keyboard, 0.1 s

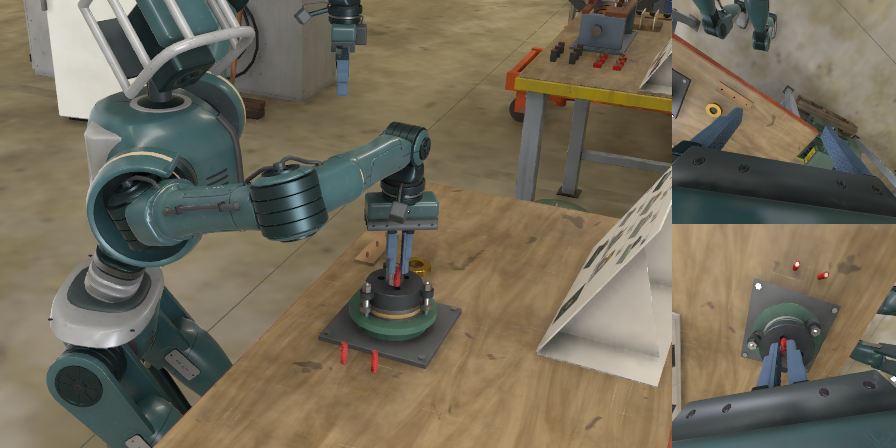R 114 688 1265, 0 100 0, -100 0 -9, 10. L 24 528 1747, 0 100 0, 4 0 100, 110. Base. Camera 822, 1 44 90, 100 -2 0

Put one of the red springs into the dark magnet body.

R> f1 s1 x10
